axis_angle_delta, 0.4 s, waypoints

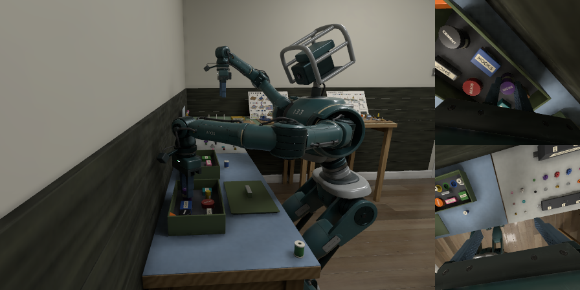R 382 -335 319, 0 0 -100, 0 -100 0, 110. L 551 273 52, 0 0 -100, 50 -87 0, 28. Base. Camera 506 1009 400, -7 -96 -26, -100 7 0

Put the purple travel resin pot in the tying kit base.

right position: 0.0 0.0 0.0
left position: 0.0 0.0 -0.5; gripper: 1.9
base: 0.0 0.0 0.0
